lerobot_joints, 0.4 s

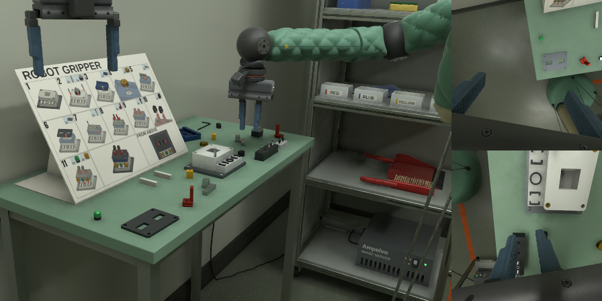R joints 67 17 -87 103 -112 91 -43, 640 131 905, -1 0 -100, 79 61 0, 26. L joints 29 108 -41 122 98 -72 21, 494 635 1109, 0 0 -100, 0 -100 0, 110. Torso joints 777. Base. Camera -242 906 1224, 74 -59 -32, -61 -79 4
{"right_j1.pos": 66.9, "right_j2.pos": 17.4, "right_j3.pos": -86.8, "right_j4.pos": 103.4, "right_j5.pos": -112.4, "right_j6.pos": 90.8, "right_j7.pos": -42.7, "right_grip.pos": 23, "left_j1.pos": 29.0, "left_j2.pos": 108.1, "left_j3.pos": -41.0, "left_j4.pos": 122.4, "left_j5.pos": 97.8, "left_j6.pos": -72.5, "left_j7.pos": 20.7, "left_grip.pos": 100, "t1.pos": 776.6, "forward.pos": 0.0, "left.pos": 0.0, "turn_left.pos": 0.0}

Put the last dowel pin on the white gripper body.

{"right_j1.pos": 65.7, "right_j2.pos": 22.8, "right_j3.pos": -87.9, "right_j4.pos": 105.5, "right_j5.pos": -114.0, "right_j6.pos": 88.3, "right_j7.pos": -45.3, "right_grip.pos": 23, "left_j1.pos": 29.0, "left_j2.pos": 108.1, "left_j3.pos": -41.1, "left_j4.pos": 122.2, "left_j5.pos": 97.8, "left_j6.pos": -72.4, "left_j7.pos": 20.5, "left_grip.pos": 100, "t1.pos": 776.5, "forward.pos": -0.1, "left.pos": 0.2, "turn_left.pos": 0.0}
